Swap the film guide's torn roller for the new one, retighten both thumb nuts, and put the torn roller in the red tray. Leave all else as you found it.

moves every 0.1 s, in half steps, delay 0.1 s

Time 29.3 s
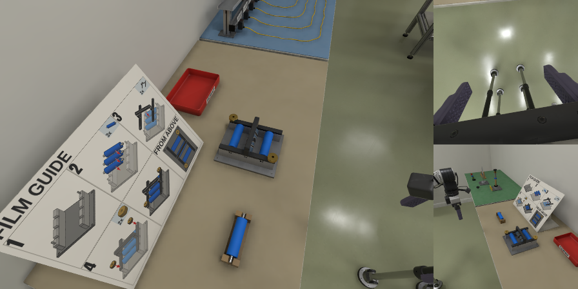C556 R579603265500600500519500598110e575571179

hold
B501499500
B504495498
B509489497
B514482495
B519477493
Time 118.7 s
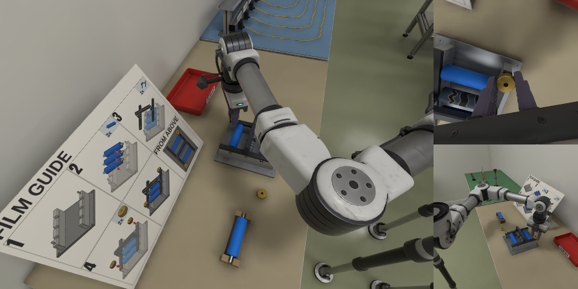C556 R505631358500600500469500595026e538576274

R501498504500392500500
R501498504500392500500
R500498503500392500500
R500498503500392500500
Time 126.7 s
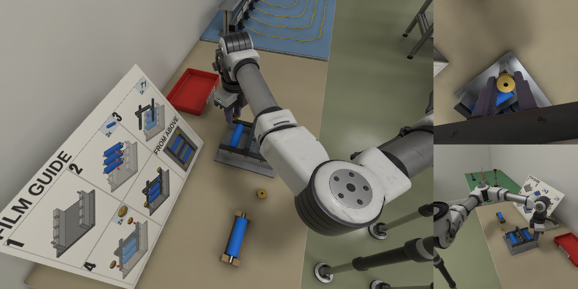C556 R505631358500600500564500577026e538578274

R501500502500396500500
R501498502500394500500e498502504
R501498502500394500500
R501498502500394500500
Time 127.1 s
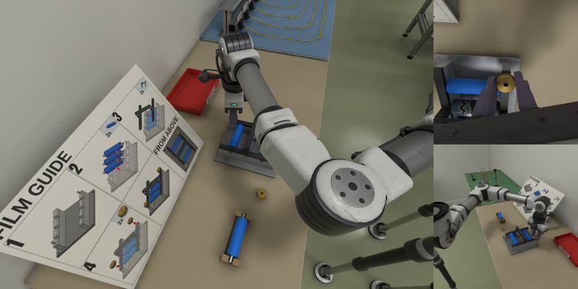C556 R505631358500600500496500600026e538577274

R501498502500394500500
R501498502500394500500
R501498504500394500500
R501498504500394500500
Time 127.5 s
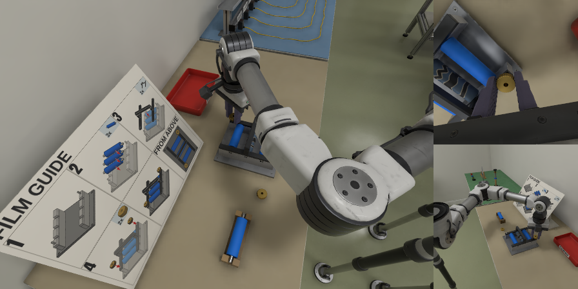C556 R506631358500600500436500577026e538576273

R501498504502394499500
R501498504502394499500
R501498504500392500500
R501498504500392500500
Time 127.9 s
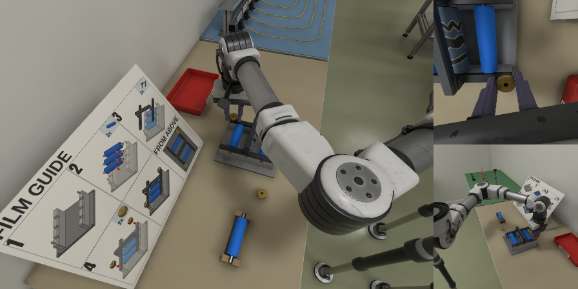C556 R506630358500600500400500503026e538574274

R500498506502394499500
R498496504503394500500e502494499
R498496504501394502500
R498496504501394502500
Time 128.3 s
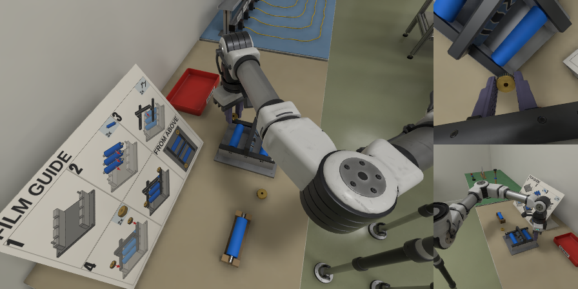C556 R506630358500600500425500434026e538572274

R498496504501394502500
R498496504501394502500e500492503
R498496504501394502500
R498496504501394502500
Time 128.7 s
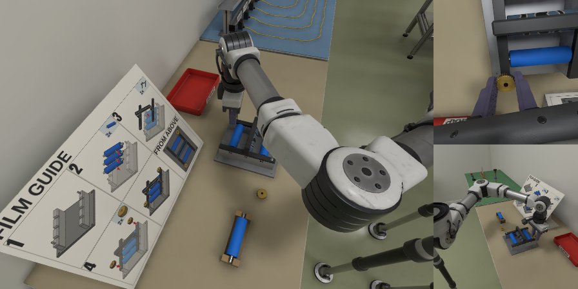C556 R506630358501600500490500401026e538570274

R497494503501394502500
R497494503500394500500
R497494503498392501500
R498494501498392501500e501486502
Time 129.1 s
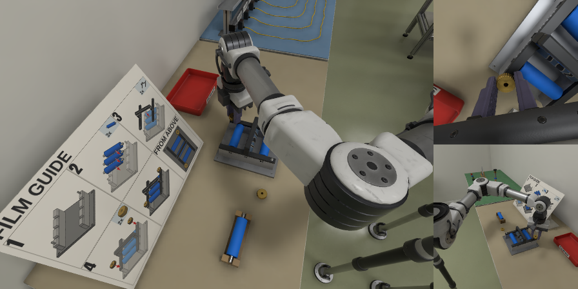C556 R506630358501600500560500420026e538567274

R498494501498394501500
R497494500500406500500
R498494501500424500500
R498494501500450500500
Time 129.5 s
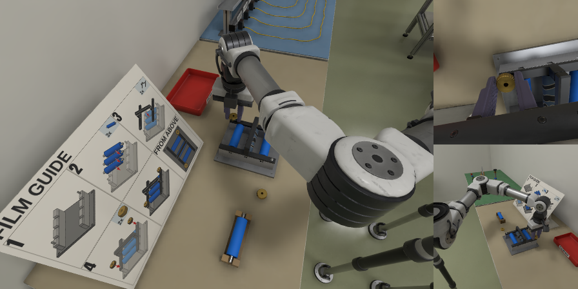C556 R506630358500600500597500477026e539565274

hold
hold
R500494500500500500500
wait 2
R500494500500500500514
R500494500500500500511
hold
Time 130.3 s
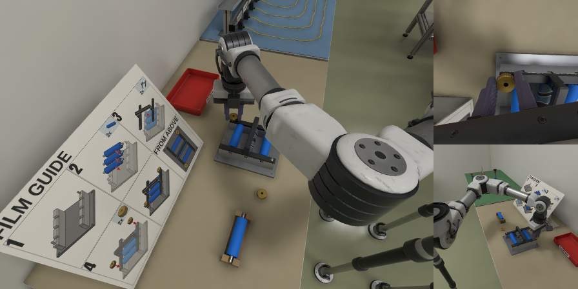C556 R506630358500600500600500493026e539564275

hold
R500496500
hold
R500502500500512500500
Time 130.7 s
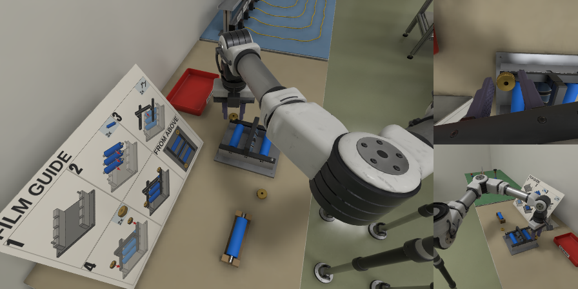C556 R506629358500600500600500493037e539563275

R500500500500532500500
R499500498500558500500
R500500500500582500500
R500500500500600500500
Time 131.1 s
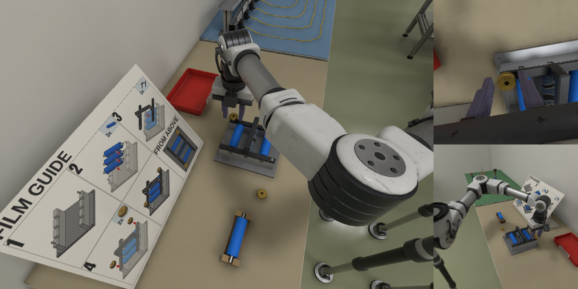C556 R505630358500600500594500465037e539564275

R500500500500606500500
R500500500500606500500e499518496
R500502500501606502500
R501502502500606500500
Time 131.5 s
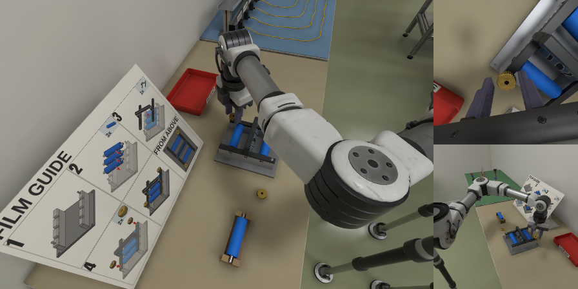C556 R505629358500600500554500416037e538567274

R500500500500606500500
R500498500500606500500
R499500498500606500500
R500500500500606500500
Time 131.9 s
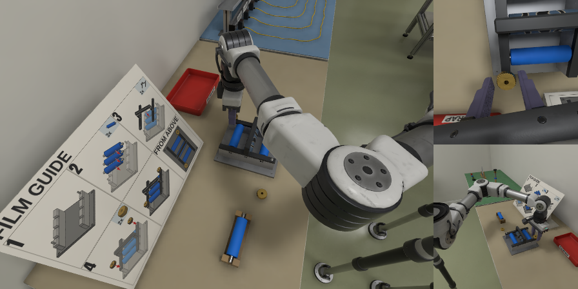C556 R505629358500600500473500404037e538570274

R500502500500606500500e499516498
R500502500500606500500
R500500500500606500500
R500500500500608500500
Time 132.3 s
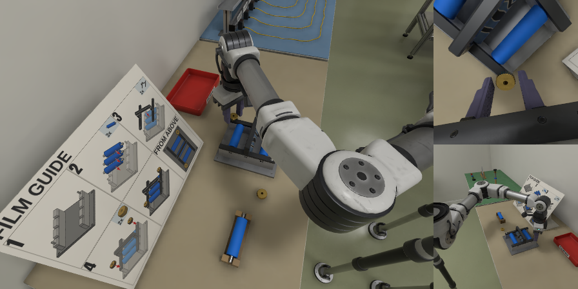C556 R505630358500600500415500448037e538572274

R500500500500608500500
R500500500500606500500
R500500500500606500500
R500500500500606500500e498512501
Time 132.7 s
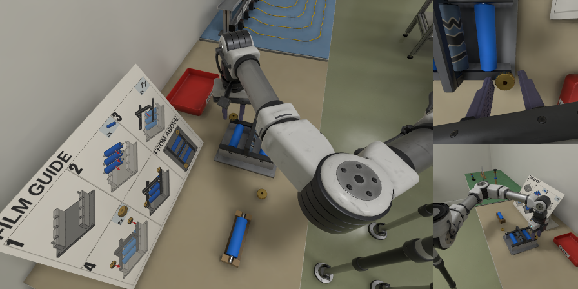C556 R505630358500600500402500520037e538574274

R500500500500606500500
R500500500500606500500
R500500500500606500500
R500500500500606500500
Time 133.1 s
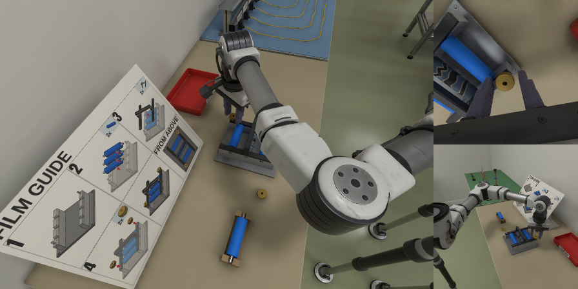C556 R506630358500600500442500581037e538576274

R500500500500606500500
R500500500500606500500
R500500500500606500500e498514501
R500500500500606500500
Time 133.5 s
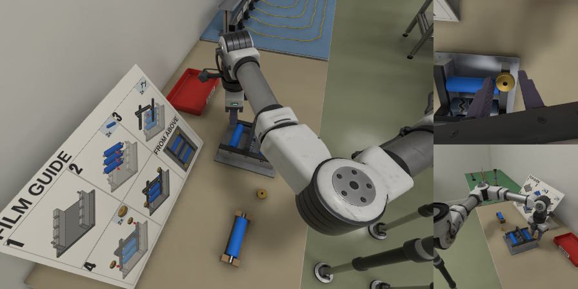C556 R506630358500600500513500599037e538577274

R500502500498606501500
R500502500498596501500
R500500500500576500500
R500500500500548500500
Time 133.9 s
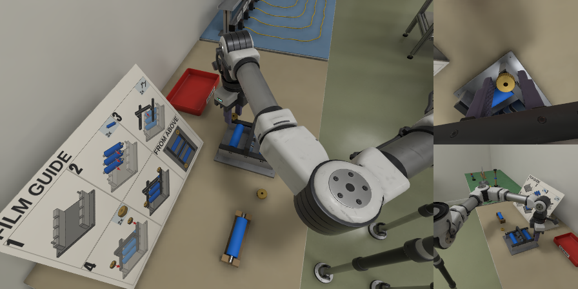C556 R506630358500600500574500568037e537578274

R500500500500522500500
hold
hold
R500500500500500500463
hold
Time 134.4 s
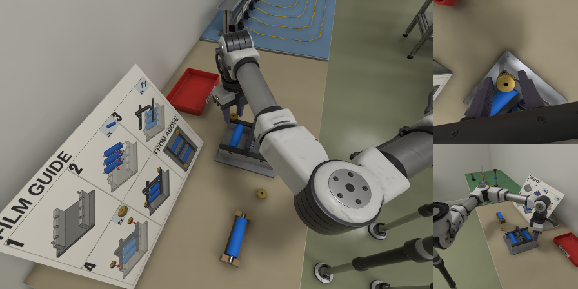C556 R506630358500600500583500556037e537578274

hold
hold
hold
hold
R500500500500496500500
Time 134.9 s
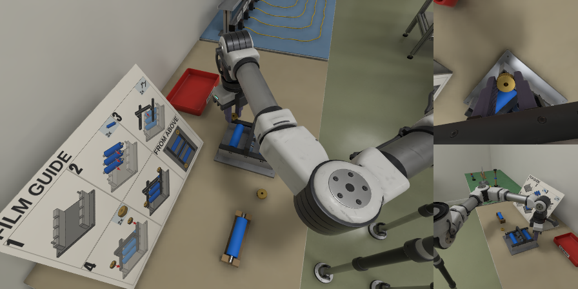C556 R505630358500600500583500555026e537578274

R500500500500478500500
R500500500500456500500
R500498500500428500500
R500498500500408500500
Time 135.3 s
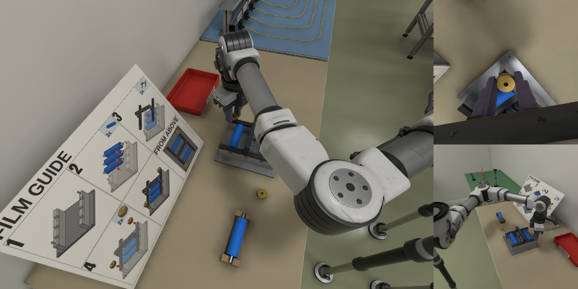C556 R505630358500600500570500571026e537578274

R500498500500396500500
R501498502500394500500e500500500
R501498502500394500500
R501498502500394500500
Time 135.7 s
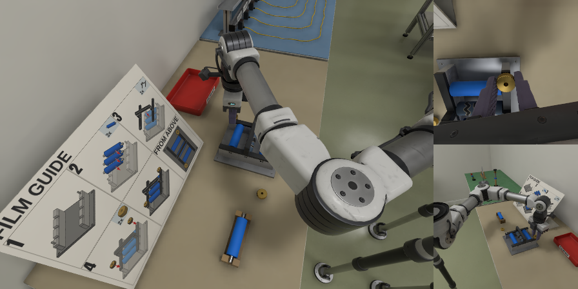C556 R505630358500600500505500600026e537577274

R501498502500394500500
R501498502500394500500
R501498502500394500500
R501498504500394500500
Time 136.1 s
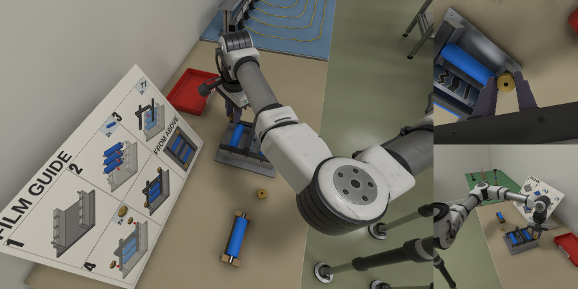C556 R505630358500600500436500577026e538576274

R501498504500394500500e500494500
R501498504500394500500
R501496504500394500500
R500496506501394502500
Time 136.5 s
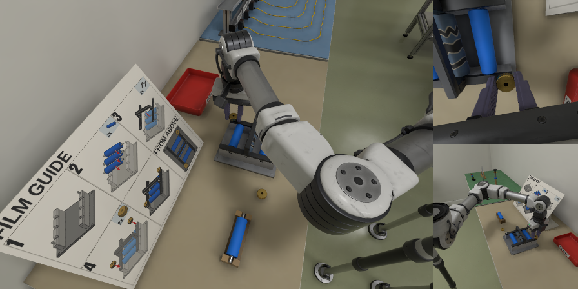C556 R506630358500600499401500513026e538574274

R500496506501394502500
R500496506501394502500e500496500
R498496504501394502500
R498496504501392502500
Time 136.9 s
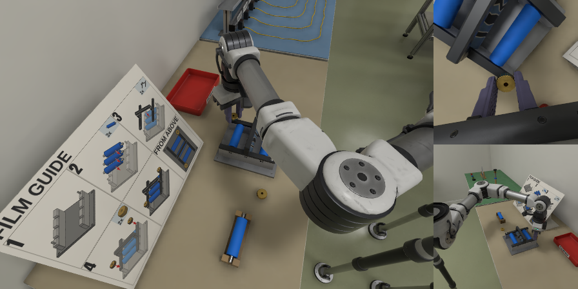C556 R506630358500600499419500442026e538572274

R498496504501392502500
R498496504501394502500
R498498504501394502500
R497498503501394502500
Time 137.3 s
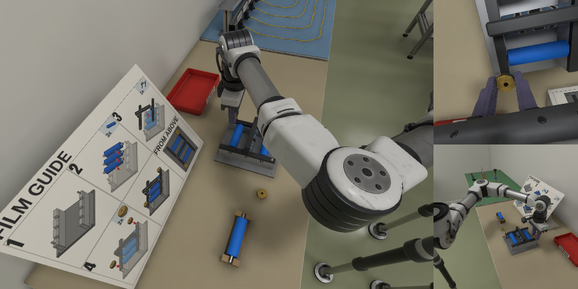C556 R506629358500600500481500402026e538570274

R498500501500394500500
R499498498500394500500e501490502
R500498500500394500500
R502498499500394500500
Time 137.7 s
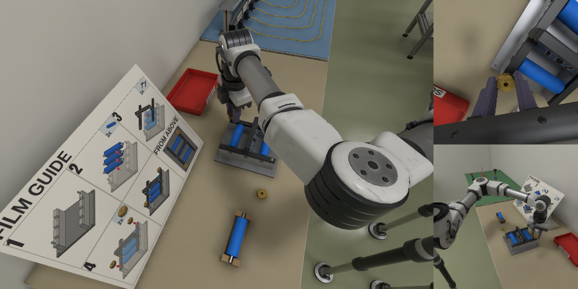C556 R505629358500600500553500415026e538567274

R500498500500394500500
R500498500500396500500
R500500500500414500500
R500500500500438500500
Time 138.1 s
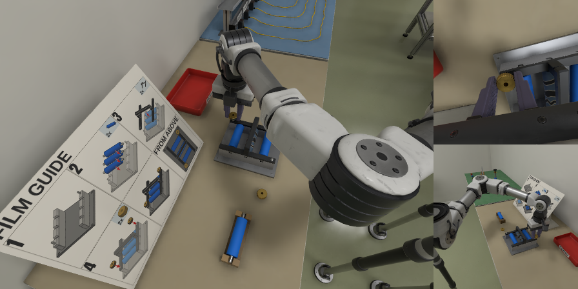C556 R505629358500600500596500472026e539564274

R500500500500466500500
hold
hold
hold
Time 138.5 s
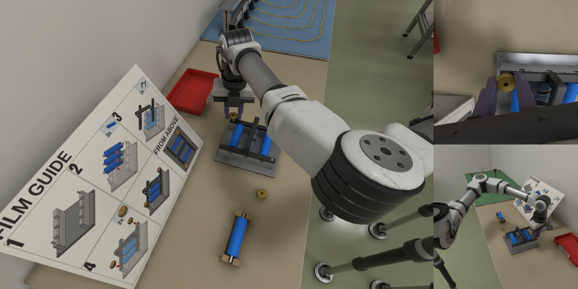C556 R506629358500600500600500493026e539562275

R500486500
R500472503
R494468518500508500500
R488474536499516498500
R483488551499520498500
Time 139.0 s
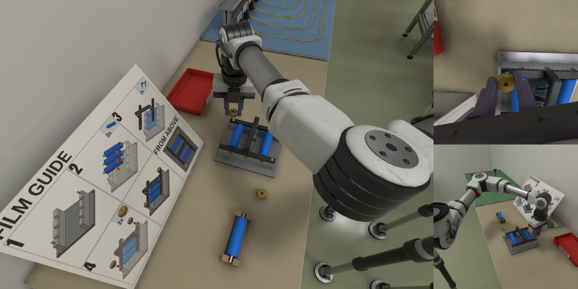C556 R505625359500600500600500491026e539560276

R479502559500522500500
R479514562501524502500
R481520558501524502500
R486536543500518500500
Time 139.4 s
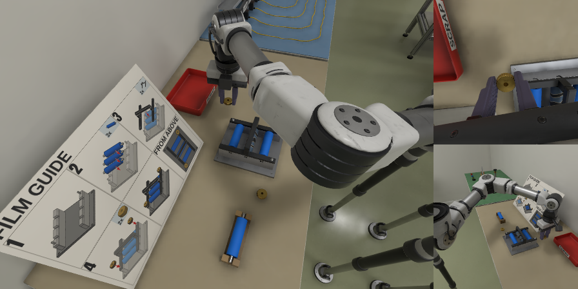C556 R501624371500600500597500475026e534561287

R492552525500510500500
R495564510
R497564503
R498554501
